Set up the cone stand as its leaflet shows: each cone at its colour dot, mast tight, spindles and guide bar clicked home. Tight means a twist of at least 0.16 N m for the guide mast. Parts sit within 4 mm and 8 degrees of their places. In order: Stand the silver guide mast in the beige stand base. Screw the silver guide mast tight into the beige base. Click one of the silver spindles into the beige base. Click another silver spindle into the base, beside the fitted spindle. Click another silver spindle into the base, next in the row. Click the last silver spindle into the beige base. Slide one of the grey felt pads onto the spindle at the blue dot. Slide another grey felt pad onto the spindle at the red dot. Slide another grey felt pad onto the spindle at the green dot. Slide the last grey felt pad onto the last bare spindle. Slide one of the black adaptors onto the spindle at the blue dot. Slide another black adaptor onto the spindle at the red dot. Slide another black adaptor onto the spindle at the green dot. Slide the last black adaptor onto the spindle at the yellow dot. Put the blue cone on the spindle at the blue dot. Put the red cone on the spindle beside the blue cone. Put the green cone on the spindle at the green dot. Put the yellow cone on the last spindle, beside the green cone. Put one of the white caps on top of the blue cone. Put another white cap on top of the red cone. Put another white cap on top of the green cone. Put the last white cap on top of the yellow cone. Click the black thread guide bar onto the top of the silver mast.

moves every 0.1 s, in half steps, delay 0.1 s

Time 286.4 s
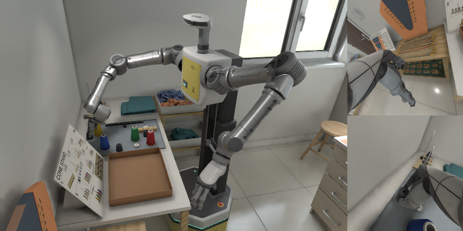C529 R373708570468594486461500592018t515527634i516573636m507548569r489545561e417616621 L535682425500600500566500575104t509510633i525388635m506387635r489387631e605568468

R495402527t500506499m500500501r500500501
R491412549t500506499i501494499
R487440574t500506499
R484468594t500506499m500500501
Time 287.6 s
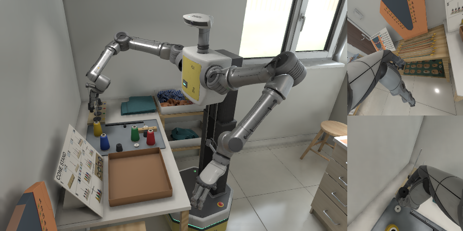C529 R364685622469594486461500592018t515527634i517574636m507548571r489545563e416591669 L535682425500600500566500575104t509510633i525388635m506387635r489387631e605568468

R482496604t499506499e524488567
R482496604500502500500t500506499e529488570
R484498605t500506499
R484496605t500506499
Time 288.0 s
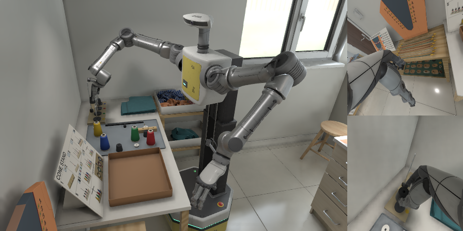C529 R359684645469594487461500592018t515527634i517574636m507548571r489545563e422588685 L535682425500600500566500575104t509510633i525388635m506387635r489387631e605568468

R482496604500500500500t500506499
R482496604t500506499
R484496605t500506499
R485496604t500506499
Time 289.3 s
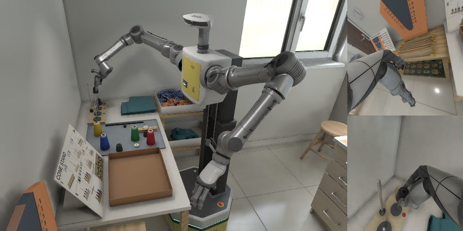C529 R351686690469594487461500592018t515527634i517574636m507548571r489545563e437587709 L534682425500600500566500575104t509510633i525388635m506387635r489387631e605568468

Rt500506499
Rt500506499
Rt500506499
Rt500506499i500495499
Rt500506499
R503498499t500506499
Rt500506499
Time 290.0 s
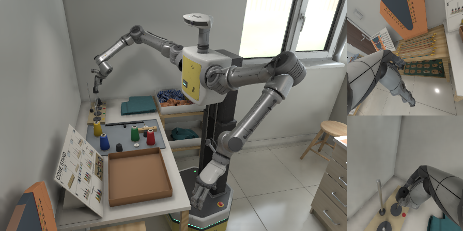C529 R351686690469594487461500592018t515527634i517574636m507548571r489545563e437587709 L534682425500600500566500575104t509510633i525388635m506387635r489387631e605568468

Rt500506499
Rt500506498
Rt500506498
Rt500506499
R503506499t500506499
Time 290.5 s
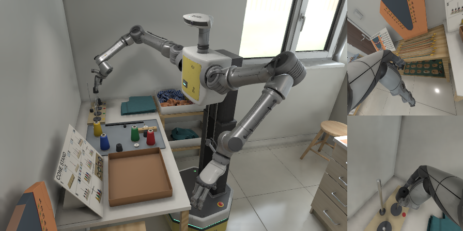C529 R351686690469594487461500592018t515527634i516574636m507548571r489545563e437587709 L535682425500600500566500575104t509510633i525388635m506387635r489387631e605568468

R504522498t500506499
R502538497t500506499
R501552498t500506499
R503564499t500506499
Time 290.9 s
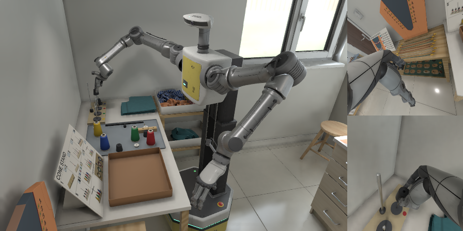C529 R352690690469594487461500592018t515527634i516574636m507548571r489545563e435590707 L535682425500600500566500575104t509510633i525388635m506387635r489387631e605568468

R503574499t500506499
R502580501t500506499
R502580501t500506499
R502568501t500506499i501494499
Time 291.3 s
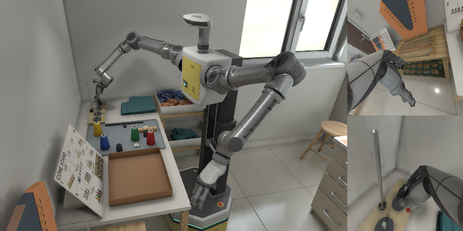C529 R352708690469594487461500592018t515527634i516574636m507548571r489545563e430599703 L535682425500600500566500575104t509510633i525388635m506387635r489387631e605568468

R503552499t500506499e484534476
R503532499t500506499e488522481
R502514501t499506499e493512489
Rt499506499
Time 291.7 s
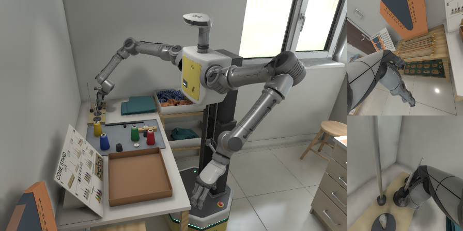C529 R352720689469594487461500592018t515527634i517574636m507548571r489545563e426607698 L534682425500600500566500575104t509510633i525388635m506387635r489387631e604568467

Rt499506499
R502498501t499506499
Rt500503499i500497499
Rt500500499i500499500
R504496500t500499500i500501500
hold
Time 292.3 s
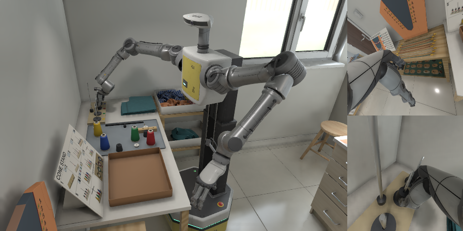C529 R352720690469594487461500592019t515527634i516574636m507548571r489545563e426607698 L535682425500600500566500575104t509510633i525388635m506387635r489387631e605568467

R516490505t500499500i500501500
R535476512t500499500i500501500
R555470499t499495500i500505500
R569478465t499493500i500507500m500499504r500499504
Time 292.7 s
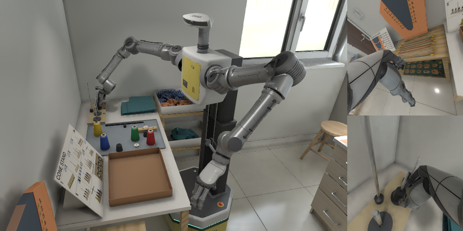C529 R355718691469594487461500592020t514525634i516576636m507548571r489545563e428604701 L534682425500600500566500575104t509510633i525388635m506387635r489387631e604568467

R566488435m500500506r500499505
R556494417m499500507r500499506
R547498409t500499500m499500505r500499504e476504464
R545498405r500499503e473504457
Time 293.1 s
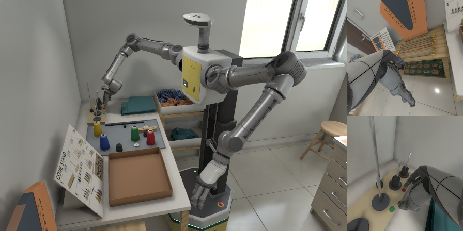C529 R369714679468594487461500592030t513519634i516583636m507547576r489544568e429600702 L535682425500600500566500575104t509510633i525388635m506387635r489387631e605568467

R547496406m500500502e472510454
R547496409e473512453
R545496408e472514447
R545498408e472514440
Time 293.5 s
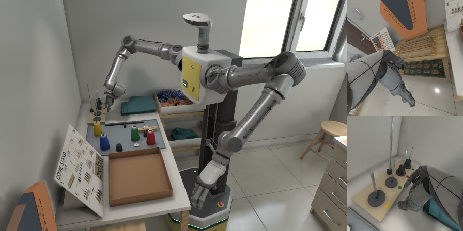C529 R379713658468594487461500592030t513519634i516583636m507547580r489543571e423602693 L535682425500600500566500575104t509510633i525388635m506387635r489387631e604568467

R545498408
R545498408
R544496410
R546496411
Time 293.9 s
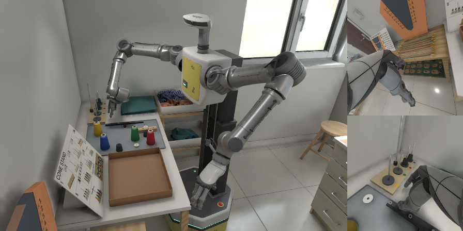C529 R389713637469594487461500592030t513519634i516583636m507547580r489543571e417606679 L534682425500600500566500575104t509510633i525388635m506387635r489387631e605568468

R546496411
R544496410
R546496411
R546496411e494522411
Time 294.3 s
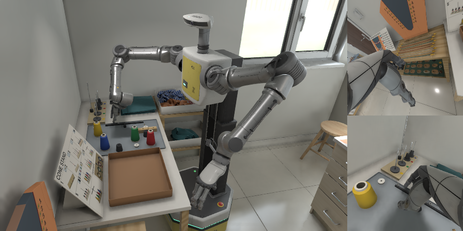C529 R399712617469594487461500592030t513519634i516583636m507547580r489543571e413611662 L535682425500600500566500575104t509510633i525388635m506387635r489387631e605568468

R546498411e498520409
R544496410
R546496411
R546496411
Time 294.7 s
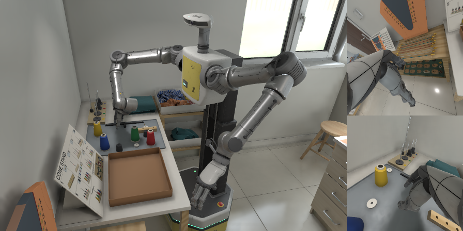C529 R409711597469594487461500592030t513519634i516583636m507547580r489543571e413616642 L535682425500600500566500575104t509510633i525388635m506387635r489387631e605568467

R545496413
R545496413
R544496414e526498405
R540496421e529490408
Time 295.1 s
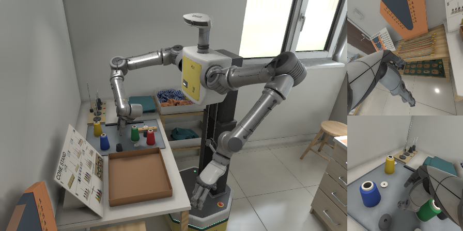C529 R419711576469594487462500592030t513519634i516583636m507547580r489543571e417621623 L535682425500600500566500575104t509510633i525388635m506387635r489387631e605568468

R529502438e526506436
R512516462
R501520484
R499510497
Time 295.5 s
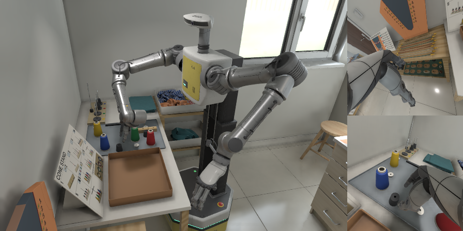C529 R425711563469594488461499592030t513519634i516583636m507547580r489543571e422622609 L535682424500600500566500575104t509510633i525388635m506387635r489387631e605568468

hold
hold
hold
hold
hold
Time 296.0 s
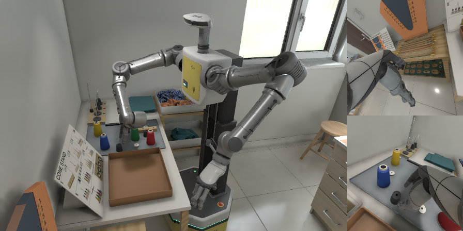C529 R425714561469594487461500592030t513519634i516583636m507547580r489543571e423623608 L535682425500600500566500575104t509510633i525388635m506387635r489387631e605568468

hold
hold
R500500504
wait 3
R490524501
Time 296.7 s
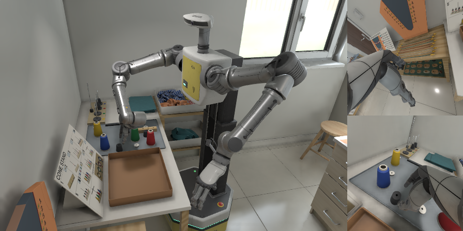C529 R425714562469594487461500592030t513519634i516583636m507547580r489543571e422623608 L535682425500600500566500575104t509510633i525388635m506387635r489387631e605568468

R479550499
R478554498
R484544499
R493522500
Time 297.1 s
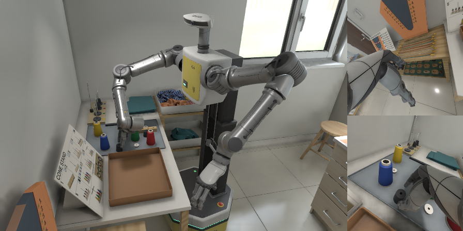C529 R421723561469594487461500592030t513519634i516583636m507547580r489543571e424628607 L535682425500600500566500575104t509510633i525388635m506387635r489387631e605568468

R499504502
hold
hold
R501498503499500502500t500502500i500497499
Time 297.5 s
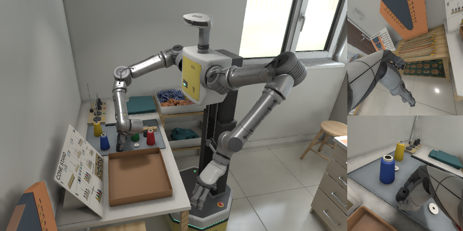C529 R420726561469594487461500592030t513519634i516583636m507547580r489543571e425630607 L535682425500600500566500575104t509510633i525388635m506387635r489387631e605568468

Rt501505500i500494499
Rt501508500
Rt501504500i500496500
Rt501503500i500497500
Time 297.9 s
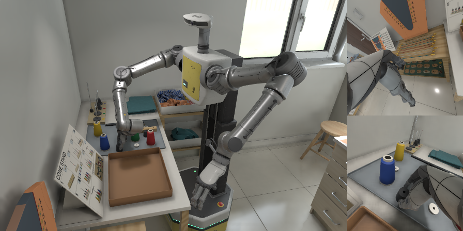C529 R420726561468594487461500592022t514524634i517578635m507547580r489543571e425630607 L535682425500600500566500575104t509510633i525388635m506387635r489387631e605568468

Rt501503500i500497500
Ri500497500
Rt500503500i499497500
Rt500501500i500499500
Rt500505499i500495499m500500499r500500499
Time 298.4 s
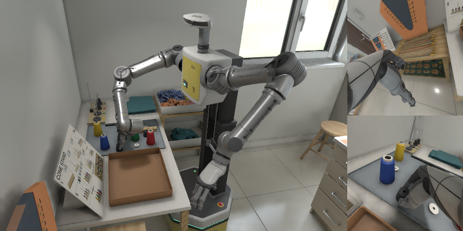C529 R420726561468594487461500592019t515527634i516576635m507547580r489543571e425630607 L535682425500600500566500575104t509510633i525388635m506387635r489387631e605568468

Rt500510498i501491498m500500496r500500497
Rt500511498i501490498
Rt500511498i501489498m500500497r500500497
R501496503t500510498i501490498m500500497r500500497
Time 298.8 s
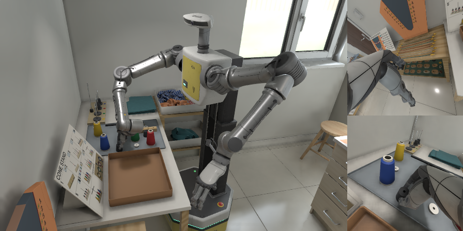C529 R420726561468594487461500592017t515528634i516575635m507547577r489543569e425630607 L535682425500600500566500575104t509510633i525388635m506387635r489387631e605568468

R501476503t500508498i501492498m500500497r500500497
R497454508t500508498m500500497r500500497
R481452535t500507499i501493499m500500497r500501497
R464458565t500507499i501494499m500500497
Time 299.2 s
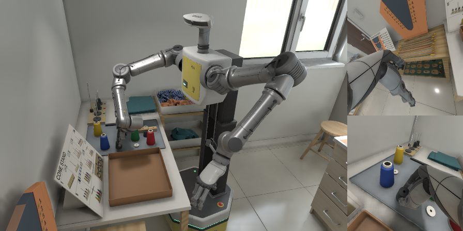C529 R420721561468594487461500592017t515528634i517574635m507547573r489543565e423626608 L535682425500600500566500575104t509510633i525388635m506387635r489387631e605568468

R454462582t500506499m500500497r500501498
R452464585t500506499m500501498r500501499
R452466585t500506499i500495499m500501500
R452464585t500506499m500500501
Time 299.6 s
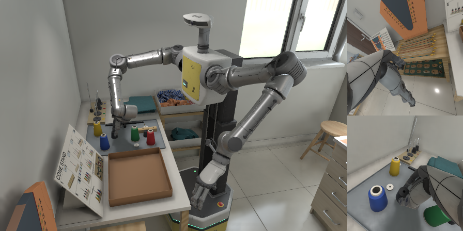C529 R409711579468594486461501592018t515528634i517575635m507548569r489545562e416616624 L534682425500600500566500575104t509510633i525388635m506387635r489387631e605568468

R452464585t500506498
R452464585t500506498r500500501
R451464587t500505499
R451464587t500505499
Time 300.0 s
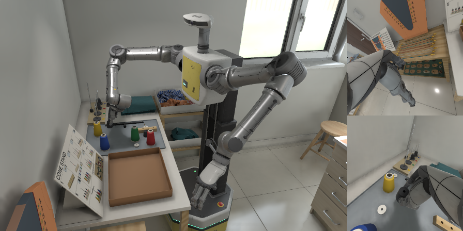C529 R398704598468594486461500592017t515528634i516575635m507548571r489545563e412606643 L535682425500600500566500575104t509510633i525388635m506387635r489387631e605568468

R452464585t500505499
R452466585t500506499m500500501
R452466585t500506499
R453464586t499505499
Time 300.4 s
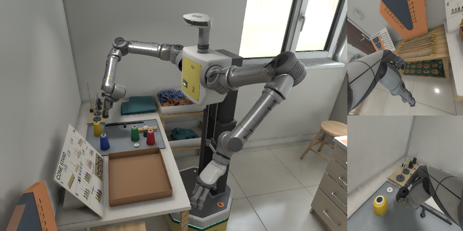C529 R387696617468594486461500592017t515528634i516575635m507548571r489545563e414597663 L535682425500600500566500575104t509510633i525388635m506387635r489387631e605568467

R453464586t499505499
R452464585t499505499
R452464585t499505499
R452464585t499505499
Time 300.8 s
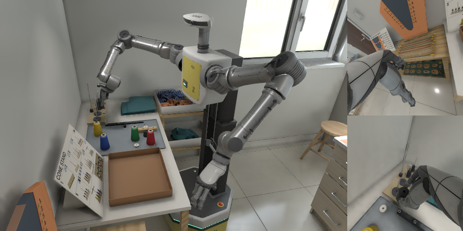C529 R376688635469594486461500592017t515528634i516575635m507548571r489545563e419590681 L535682425500600500566500575104t509510633i525388635m506387635r489387631e605568467

R451464587t499505499e534474559
R452464588t499505499e534476552
R452464585t499505499
R453470584t499505499
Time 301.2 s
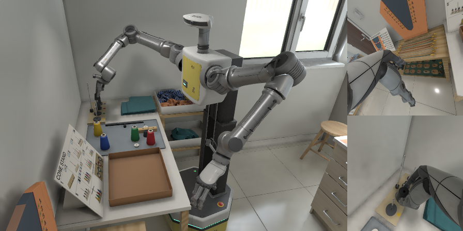C529 R365681654469594486461500592017t515528634i516575635m507548571r489545563e427584695 L535682425500600500566500575104t509510633i525388635m506387635r489387631e605568468

R459496573t499505499
R469522561t499505499
R482536536t499505499
R494536513t499505499
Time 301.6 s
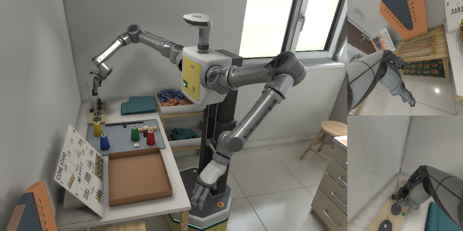C529 R356682669469594486461500592017t515528634i516575635m507548571r489545563e432585702 L535682425500600500566500575104t509510633i525388635m506387635r489387631e605568468

R500522500t498505499
R503506499t498505499
Rt498505499
Rt498505499
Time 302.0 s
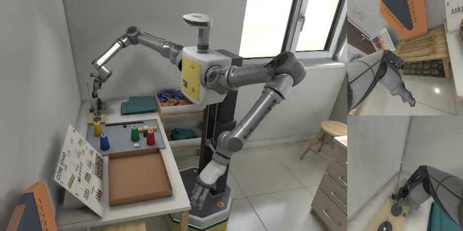C529 R356686669468594486461500592018t515528634i516575635m507548571r489545563e431587701 L534682425500600500566500575104t509510633i525388635m506387635r489387631e605568468

Rt498505499
Rt498505499
Rt498505499
Rt498505499
Rt498505499
Rt498505499
Rt498505499
R503498499t498505499
Rt498505499
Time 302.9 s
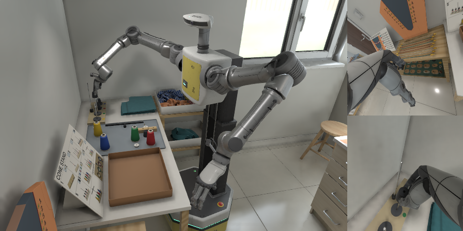C529 R356686669468594486461500592018t515528634i516575635m507548571r489545563e431587701 L535682425500600500566500575104t509510633i525388635m506387635r489387631e605568468

Rt498505499
Rt498505499
Rt497505499
R502506501t497505499
R504522500t497505499
